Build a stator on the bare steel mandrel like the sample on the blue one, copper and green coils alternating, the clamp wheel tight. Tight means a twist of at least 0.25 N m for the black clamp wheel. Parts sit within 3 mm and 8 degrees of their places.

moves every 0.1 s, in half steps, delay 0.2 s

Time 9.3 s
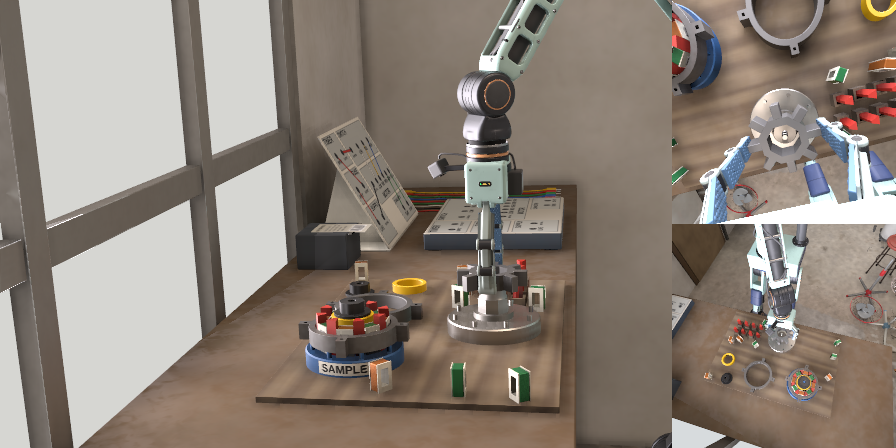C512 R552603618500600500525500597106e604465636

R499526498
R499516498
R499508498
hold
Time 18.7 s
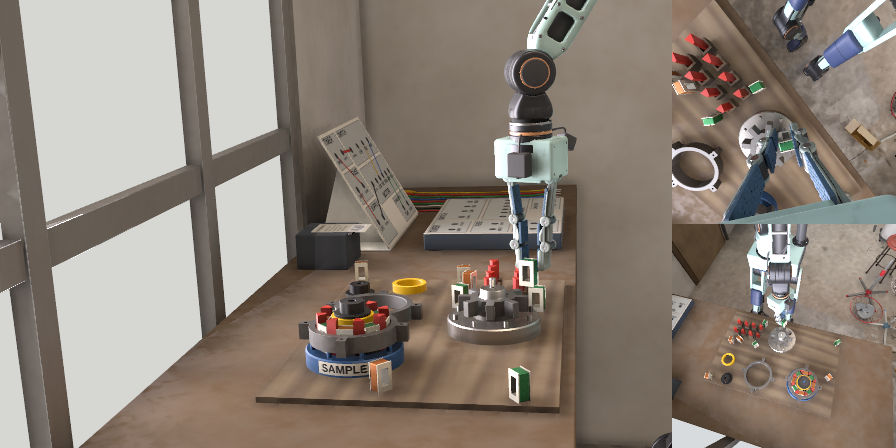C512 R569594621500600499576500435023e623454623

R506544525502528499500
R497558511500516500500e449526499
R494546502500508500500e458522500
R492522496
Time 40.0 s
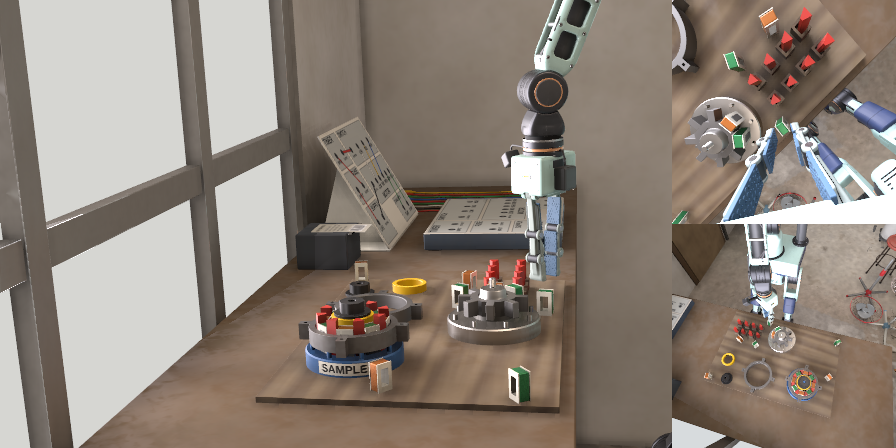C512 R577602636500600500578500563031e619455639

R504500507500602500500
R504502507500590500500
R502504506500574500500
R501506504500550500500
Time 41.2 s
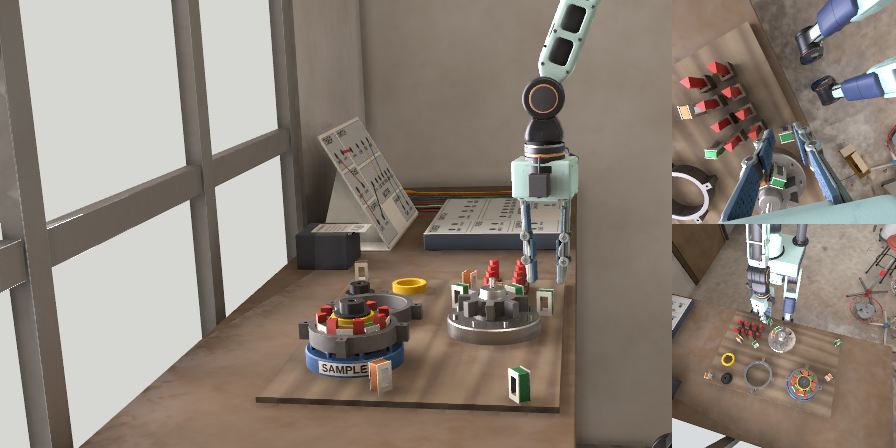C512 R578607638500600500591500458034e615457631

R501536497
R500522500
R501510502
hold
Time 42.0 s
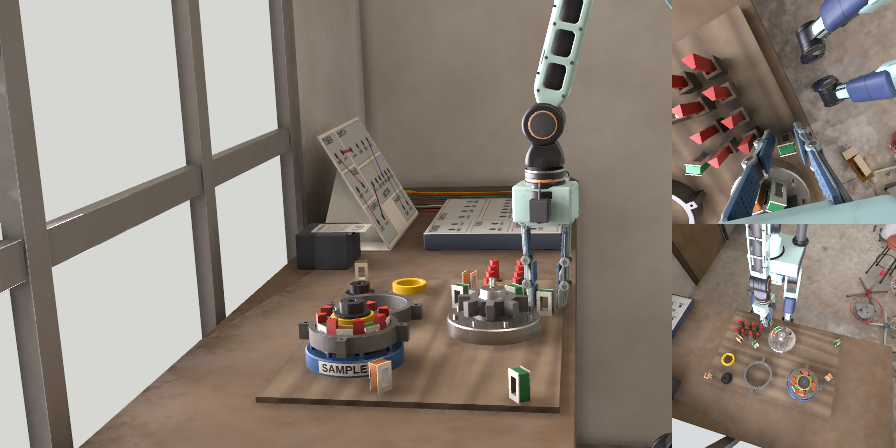C512 R578615638500600500591500458034e607462632

hold
hold
hold
hold
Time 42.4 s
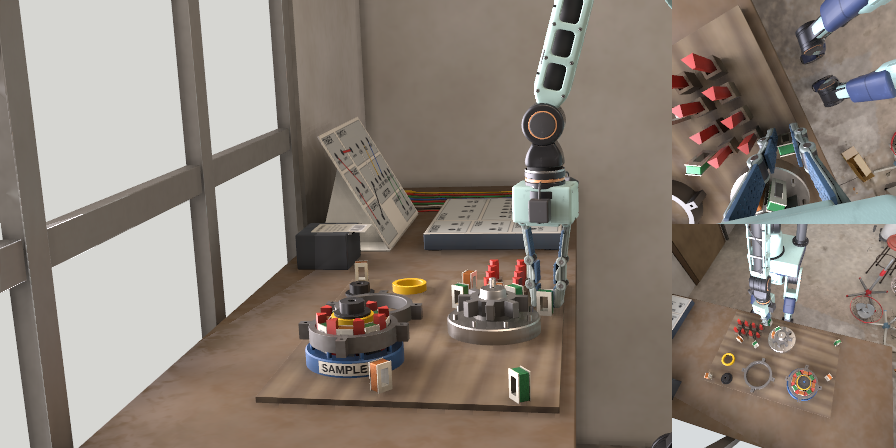C512 R578615638500600500591500458023e607462632

hold
R500480500
R497458499
R489432499500492500500
R473418500500478500500
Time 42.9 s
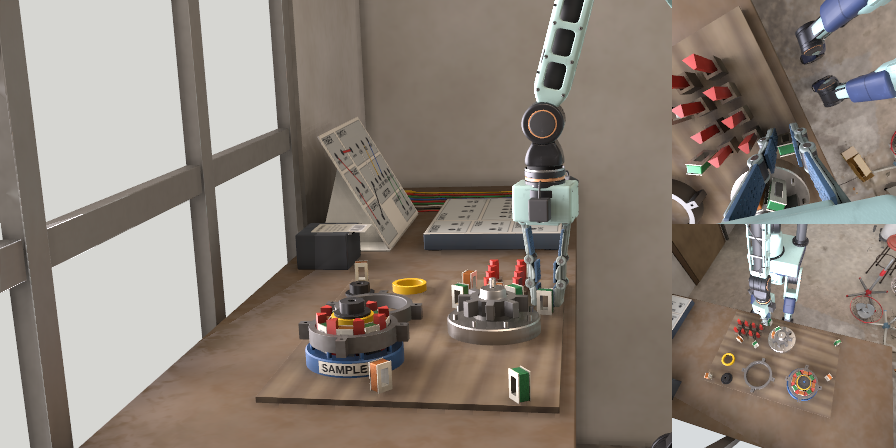C512 R578614638500600500591500458023e609461632

R439426498500454500500
R405448496499430498500
R382474497499416498500e451526524
R376494498500410500500e433538527
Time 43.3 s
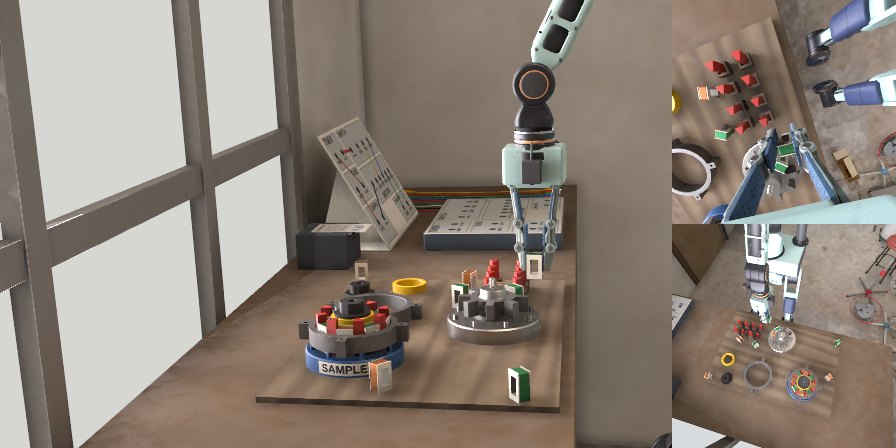C512 R568596638499600500598500483023e618456633

R395518499499422503500
R422538497499440503500
R458556494499466503500
R489564491499488503500
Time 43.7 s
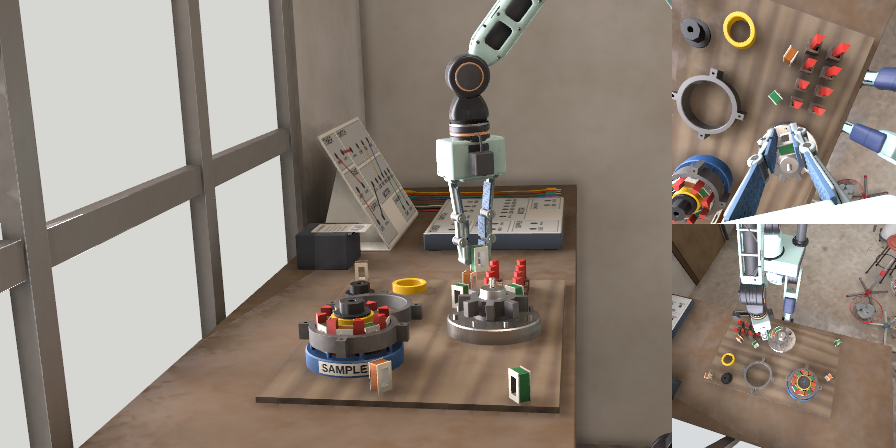C512 R547596638501600500593499537023e607463637

R503548491
R504522492501500502500
R503508495
hold
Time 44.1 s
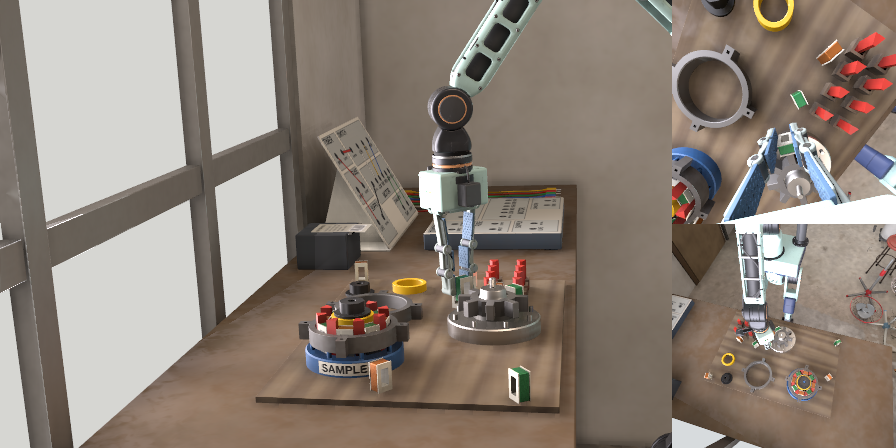C512 R542608636501600499586500551023e597470637

R502500499
hold
hold
hold
R501502497
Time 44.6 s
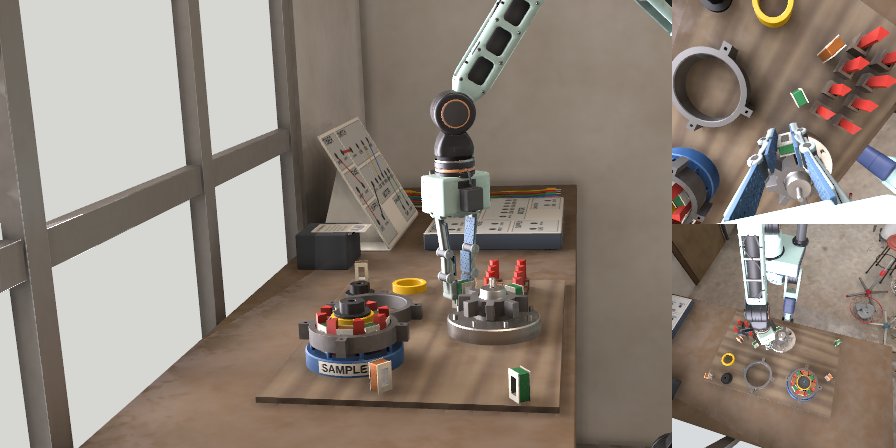C512 R542608636500600500586500551023e597470637

R505504494
R506502492
R505500490
R507500487
R509500487
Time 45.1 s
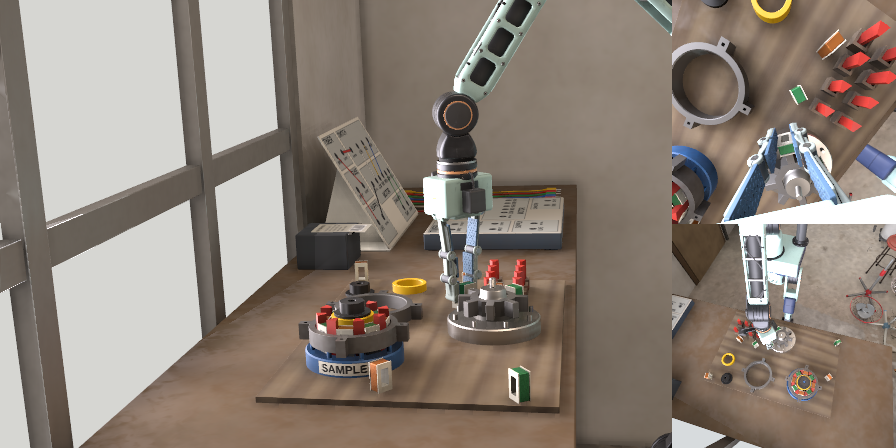C512 R543609634500600500586500551023e597470636

R510500484
R510500484
R507500489
R505500494
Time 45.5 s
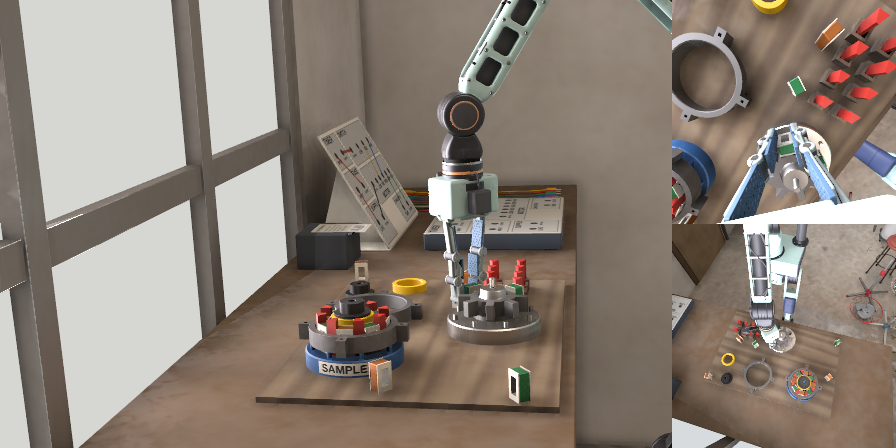C512 R545609631500600500586500551023e598469634

hold
hold
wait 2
R499502498500500500514
R499502498500500500505
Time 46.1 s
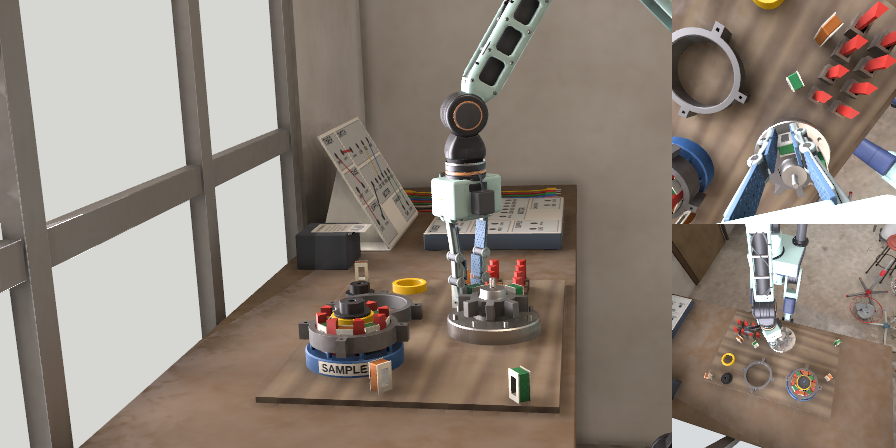C512 R545609630500600500586500551023e599469634

R500500500
hold
hold
R499498503
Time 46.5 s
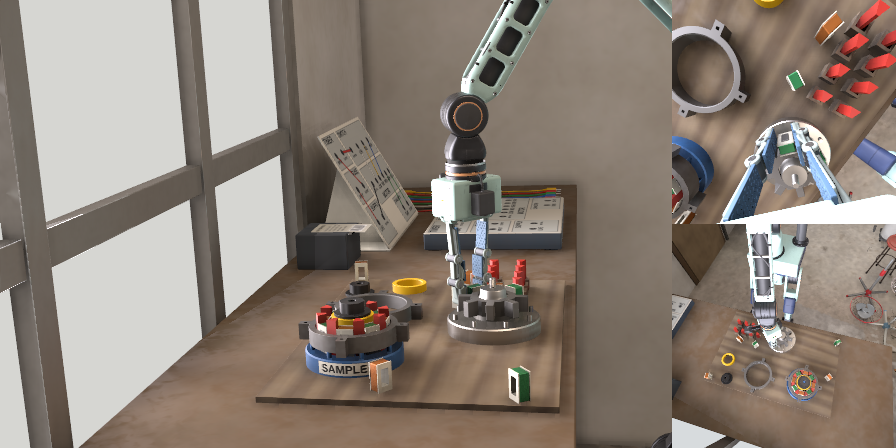C512 R545609630500600500586500551028e599469634

R497486505
R497464505
R499448509500498500500
R501446516500496500500
R501460537500488500506
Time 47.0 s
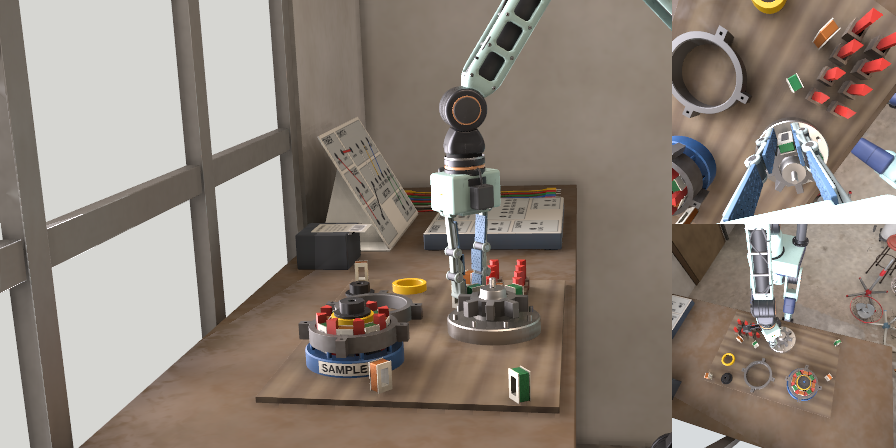C512 R545605631500600500586500551028e601467634

R502480568500478500500
R505496597499470498500
R504500616500464500500
R506506620500464500500
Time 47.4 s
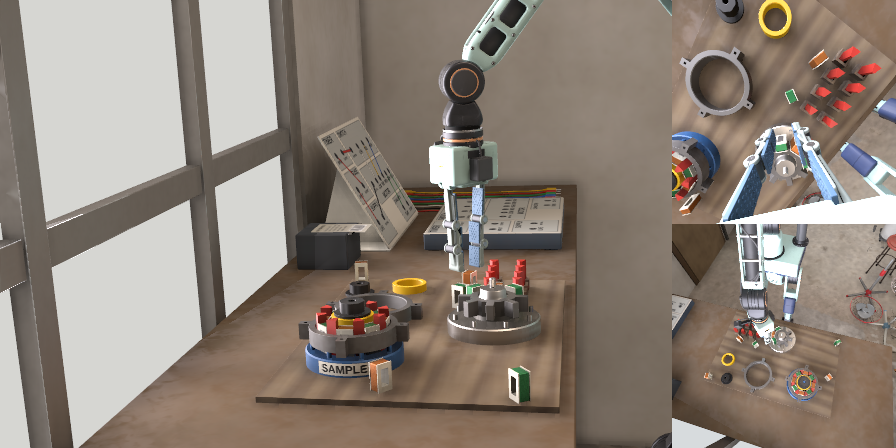C512 R546597642500600500579500561034e606463642

R506518615500464500500
R504528595500470500500
R503534564502480499500
R502526535502490499500
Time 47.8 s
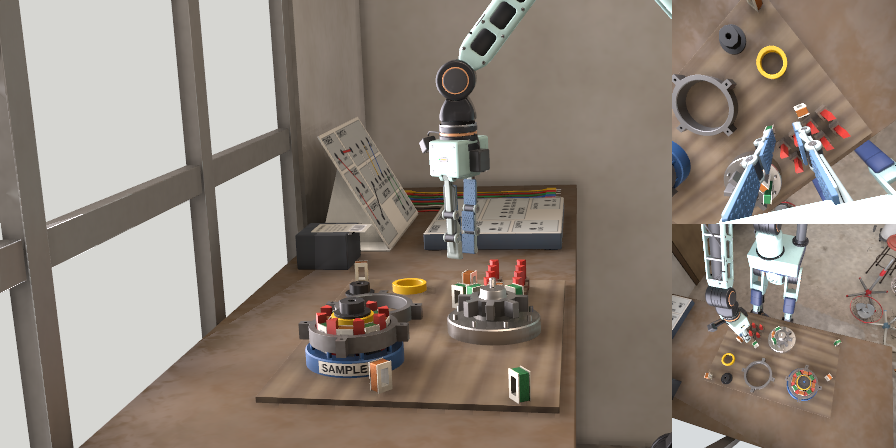C512 R547599667500600499560501580034e606466656

R502512512
hold
hold
R497514499
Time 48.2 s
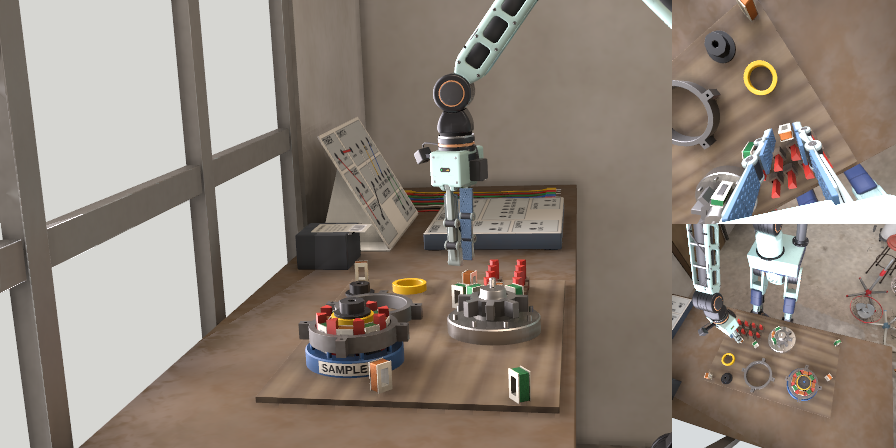C512 R547604674501600499554500584034e604468659

R497530499
R498542501
R500546500
R500538500501498502500
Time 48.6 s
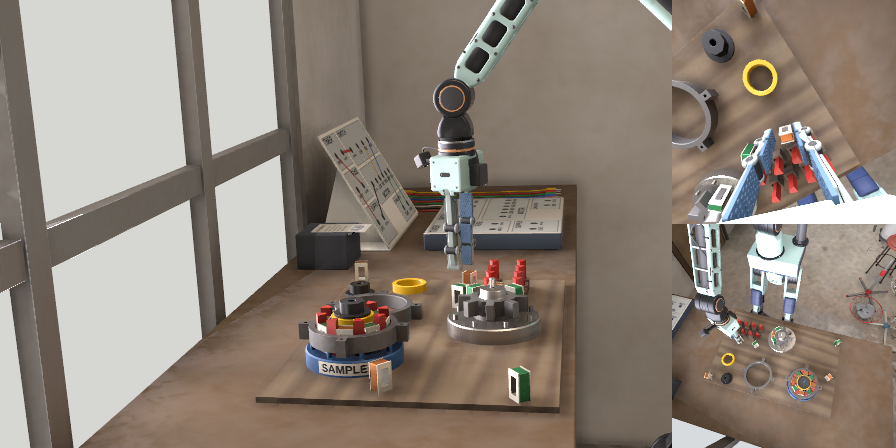C512 R547608674501600500554500584034e601471660

R500522500
R502510499
hold
hold
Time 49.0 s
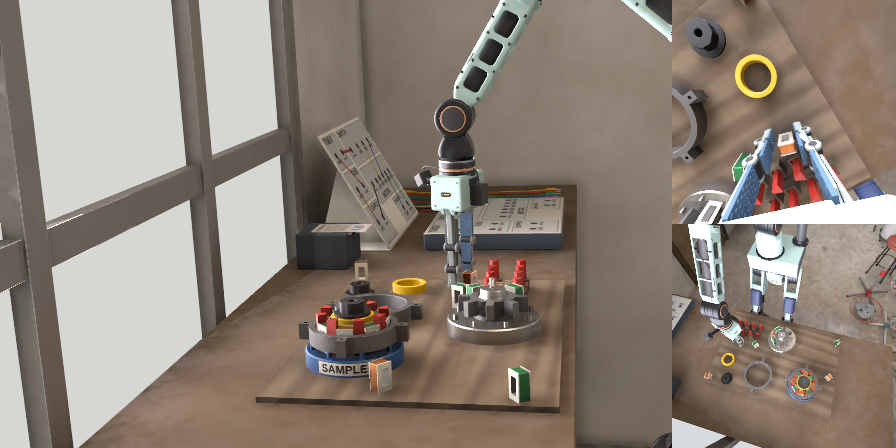C512 R547615674500600500553500585034e598474661

R499498498500500500478
hold
R500500500
hold
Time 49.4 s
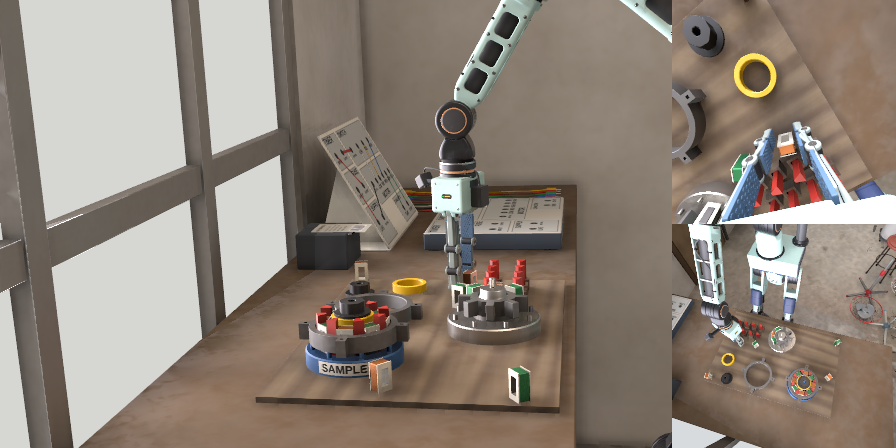C512 R547615674500600500553500585029e598474661

hold
hold
hold
hold
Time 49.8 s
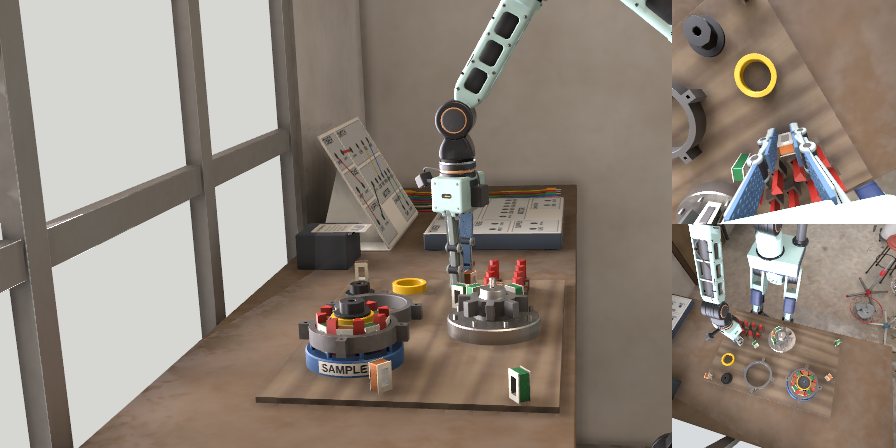C512 R547615674500600500553500585023e598474661

R498482494
R495460483500498500500
R487440458500492500500
R480432435500488500500
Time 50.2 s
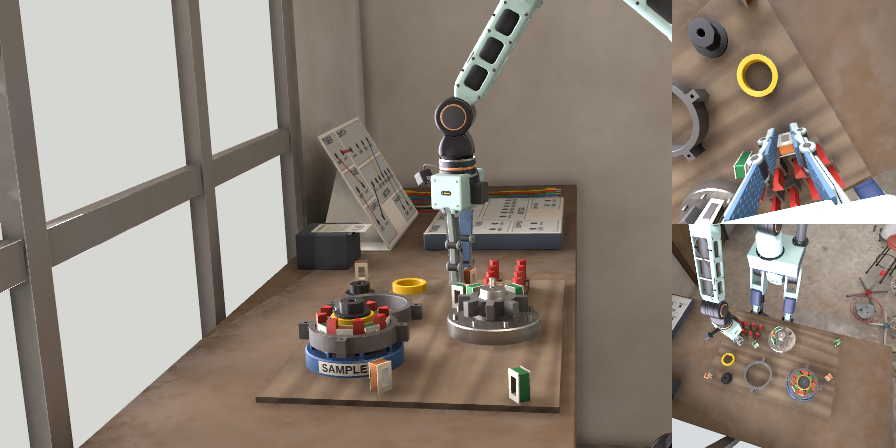C512 R547612673500600500553500585023e599473660

R470448409499484498500
R464472390499480498500
R460490383500478500500e480508456
R462498382500478500500e477514459
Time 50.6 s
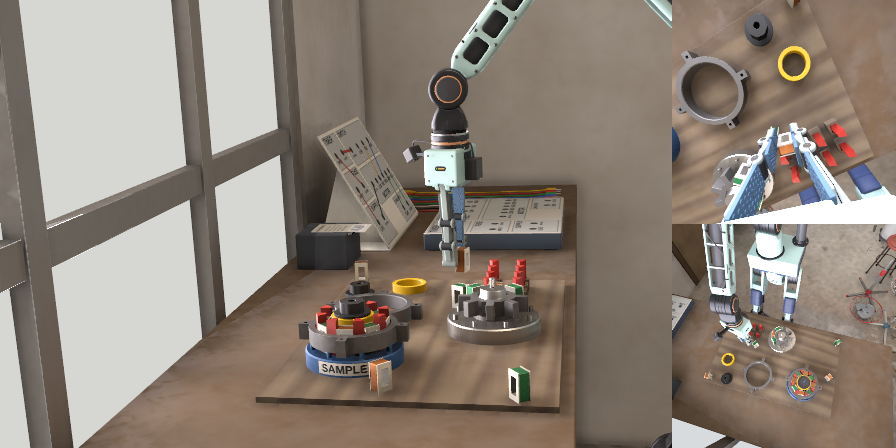C512 R540600654500600500542500591023e602467649

R464504392500480500500
R470510403500482500500
R481530426498488501500
R493548452499492503500
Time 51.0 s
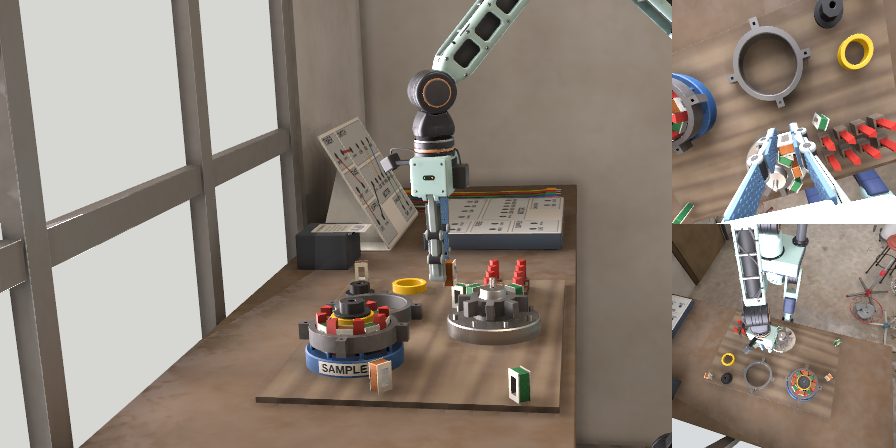C512 R533601630501600501528499596023e596471640

R502540479499496503500
R506518492
R506506498
hold
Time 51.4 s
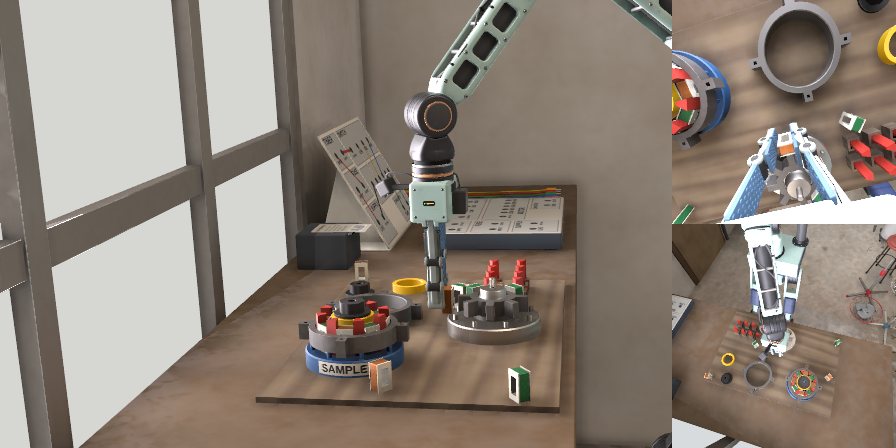C512 R532608623500600500524500597023e592475637

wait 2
R503500501
R507502502500502500500
R508502500
R510500497
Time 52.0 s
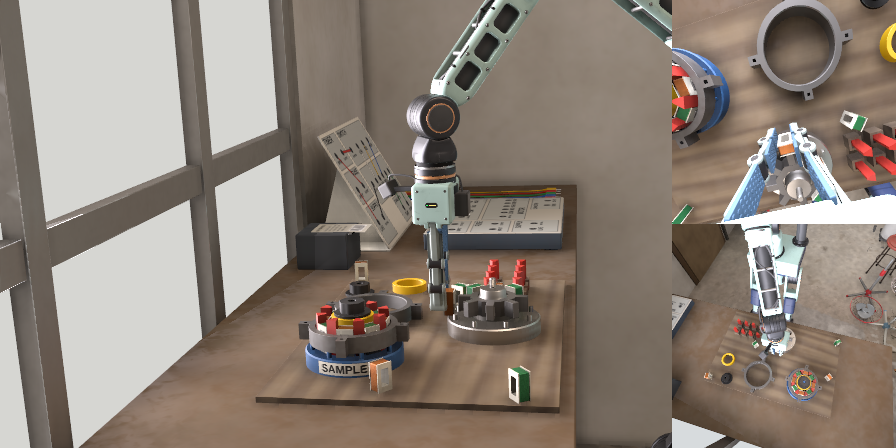C512 R533609623500600500525500597023e592475637

R513500496
R516500497
R518500497
R518500497
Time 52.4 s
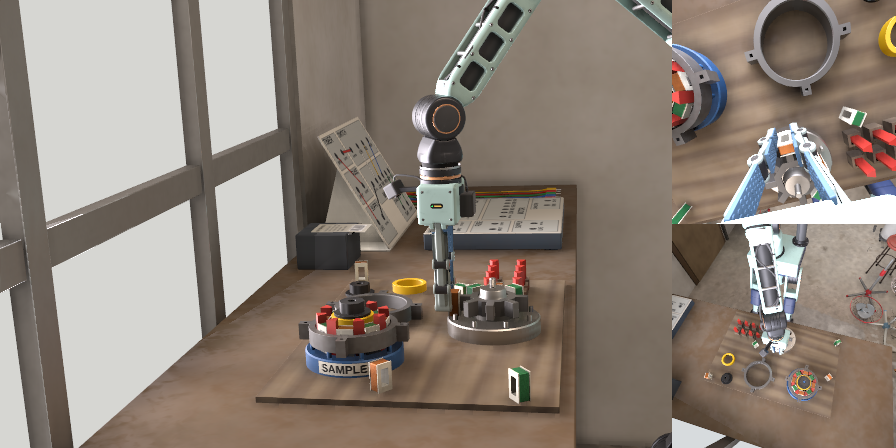C512 R535609623500600500525500597023e593474636

R511500496
R506500498
R504500499
hold
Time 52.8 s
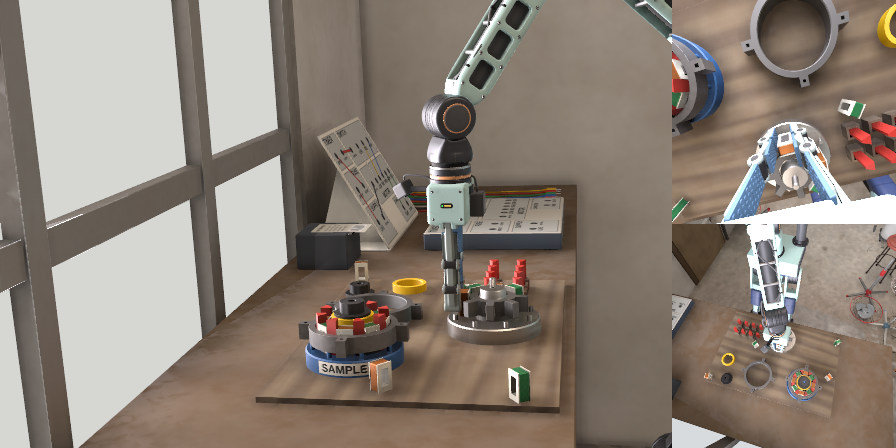C512 R538609622500600500525500597023e595473636

hold
R500500500500500500514
R500500500500500500505
hold
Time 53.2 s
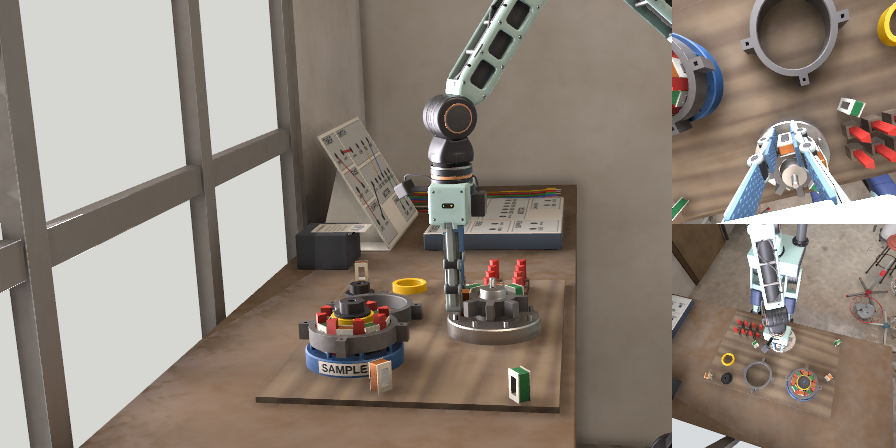C512 R539609622500600500525500597023e595473636

hold
hold
R498498501
R496492501
R494470500
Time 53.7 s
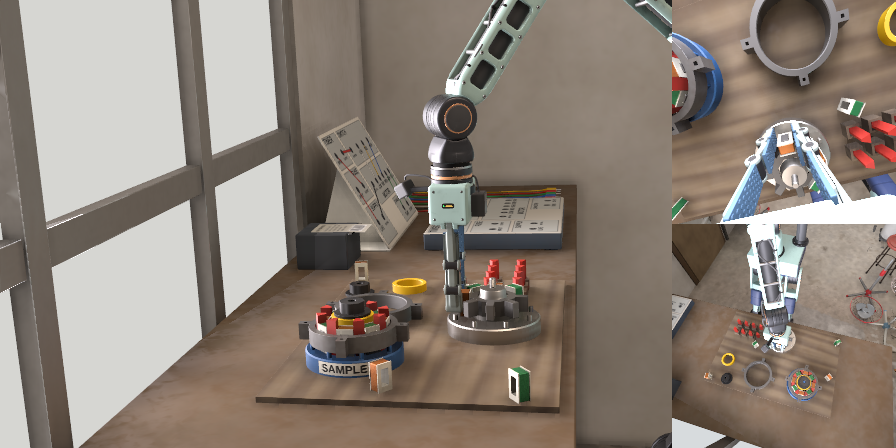C512 R539609622500600500525500597028e595473636

R496448501500498500500
R500446515500484500500
R504458532500466500506
R507480556499440498500
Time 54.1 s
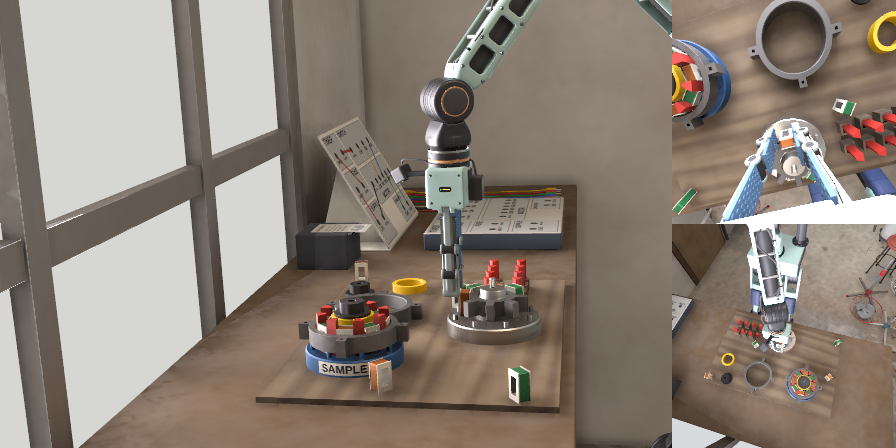C512 R538600623500600500520500598028e599468637

R509496577499416498500
R510510587500404500500
R509518585500406500500
R510530566500426500500
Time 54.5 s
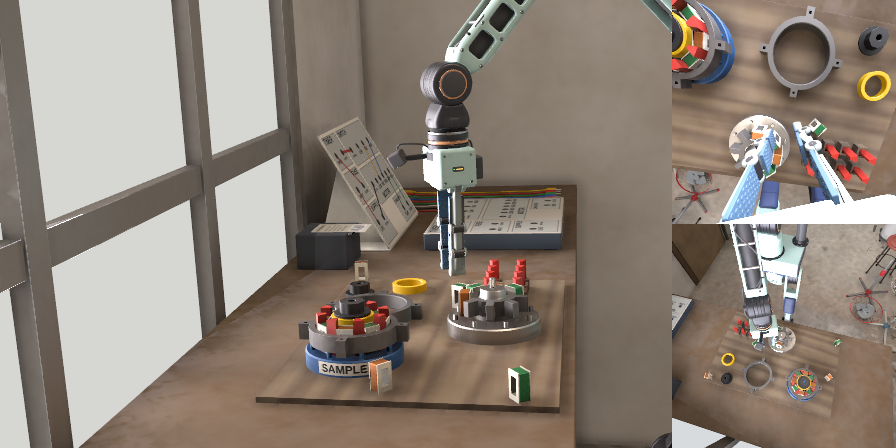C512 R539597636500600500473500596034e602467646

R505534542500452500500
R501522518502476499500
hold
R500500500
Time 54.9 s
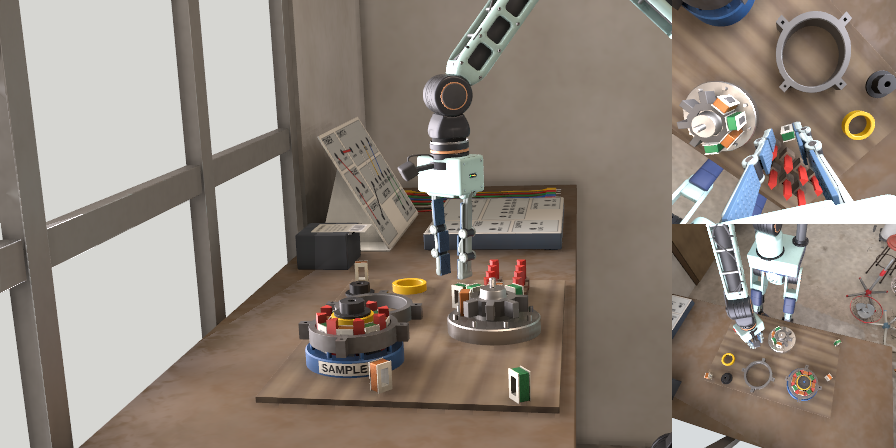C512 R541603648500600500431500572034e602470658

hold
R501502502
R501514502
R501528502
R500540500
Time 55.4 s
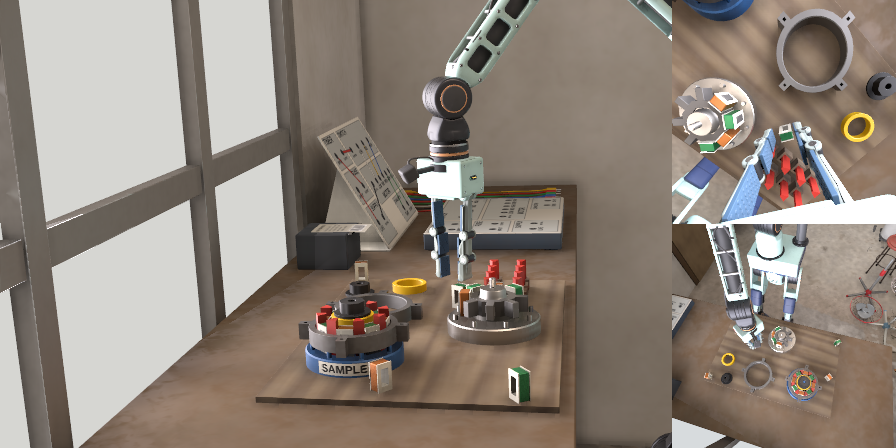C512 R541604649500600501430500572034e601471659

R500546500
R500538500
R500522500
hold
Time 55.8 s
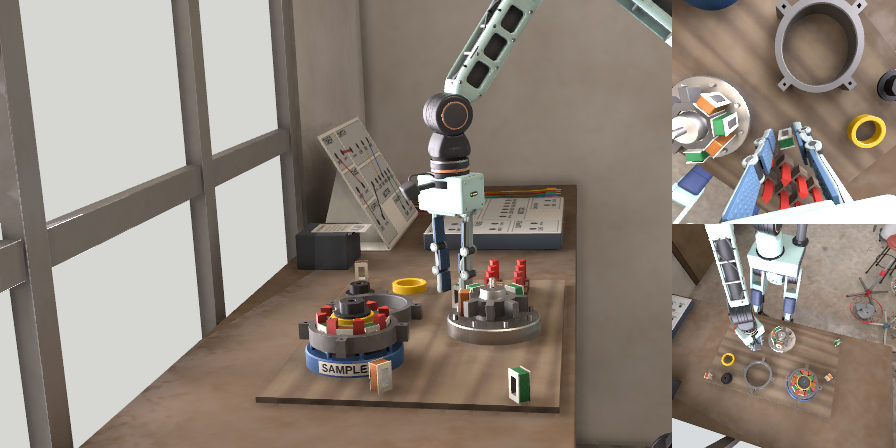C512 R541612649501600500430500572034e597475659

R500502500
R500500500
R500500500500500500478
hold
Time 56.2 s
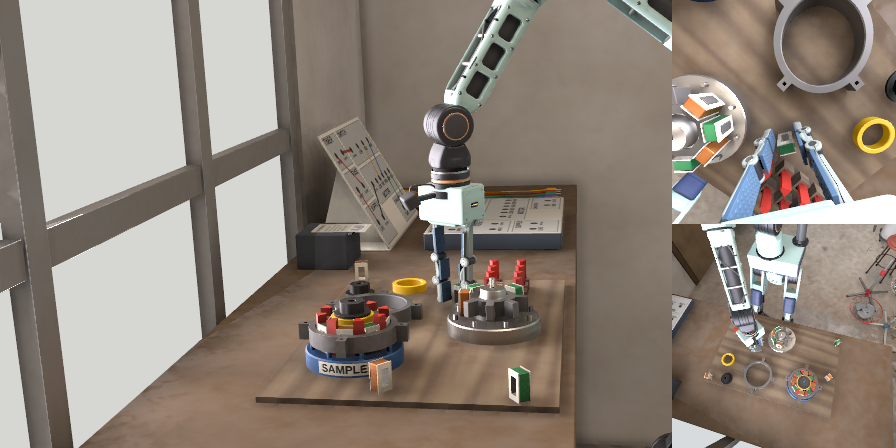C512 R541615649500600501430500572034e595476659

R500500500
hold
hold
hold
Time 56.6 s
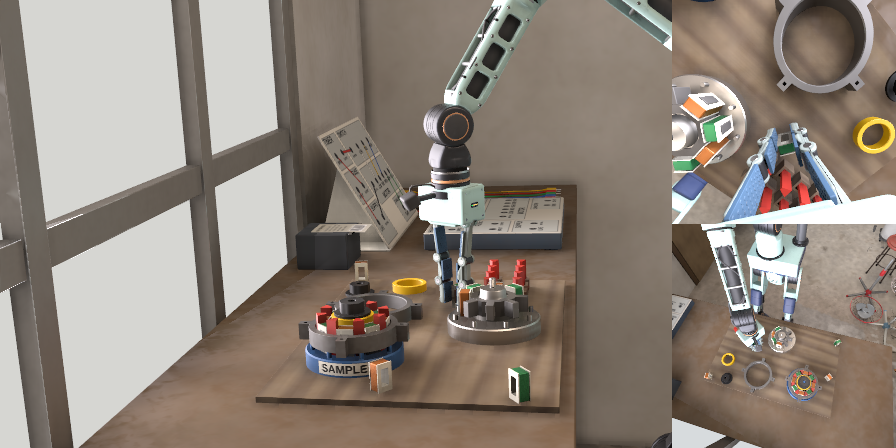C512 R541615649500600501430500572023e595476659

hold
hold
R499480496
R497456490500502500500
R494430466500506500500
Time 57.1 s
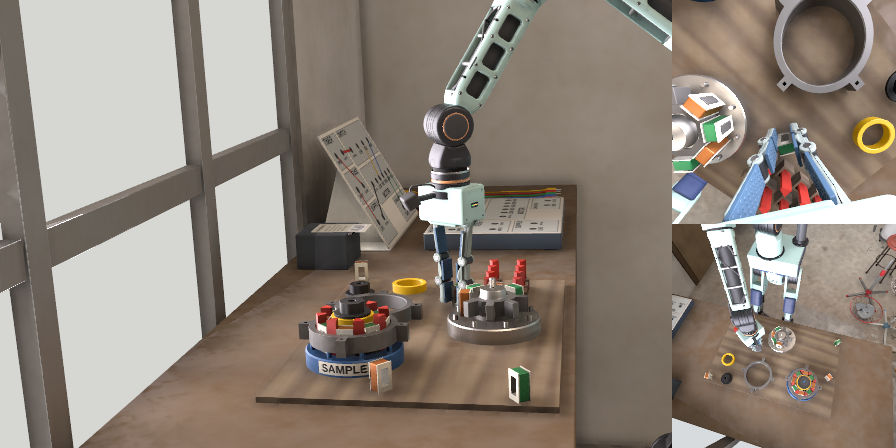C512 R541614649501600501430500572023e596475659

R487414439500510500500
R482422407500514500500
R477444384499518498500e501488449
R475474378499518498500
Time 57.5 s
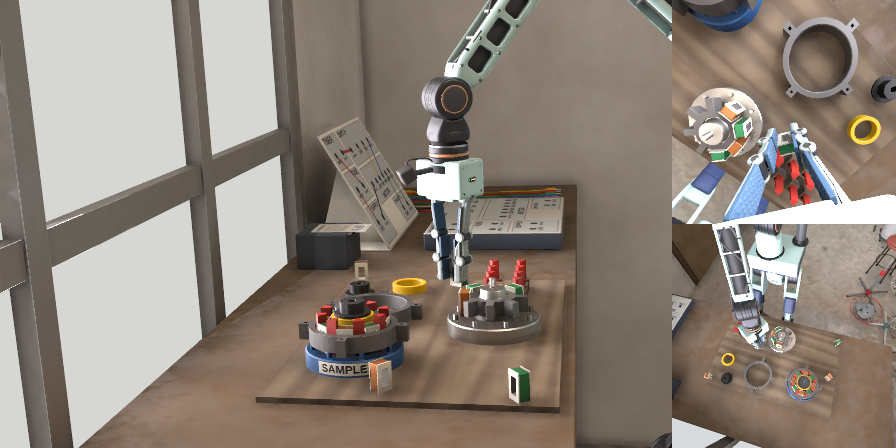C512 R539598639500600501435499576023e602468651

R476496382500518500500
R481522403498514501500
R488544433498510501500
R496562468498506501500
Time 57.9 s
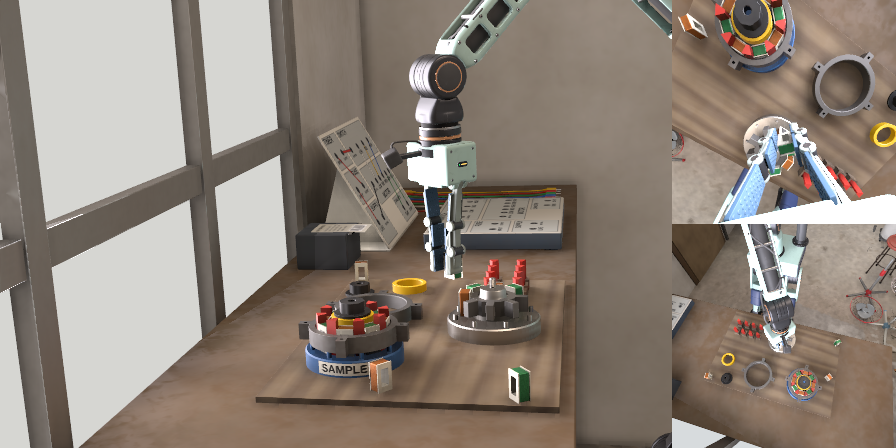C512 R534594613501600501445500584023e596471639

R506566492
R509546503
R508522506
R505506503501500502500
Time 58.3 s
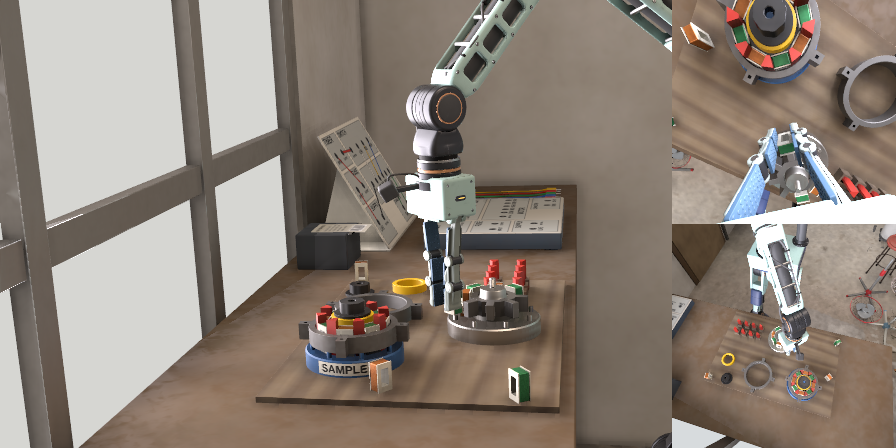C512 R533605607501600500448500586023e591476636

hold
R500500500
hold
R501500502
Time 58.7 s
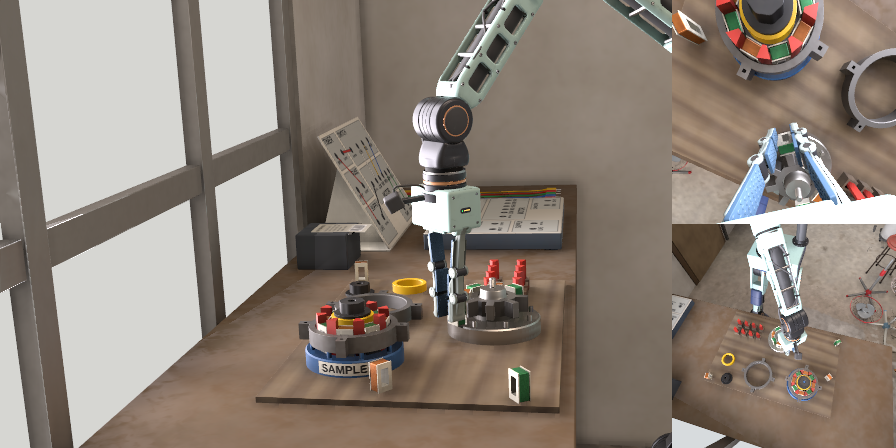C512 R534608607500600500448500586023e591477636

R505502503
R508502504
R508502504
R508500506
R513500507
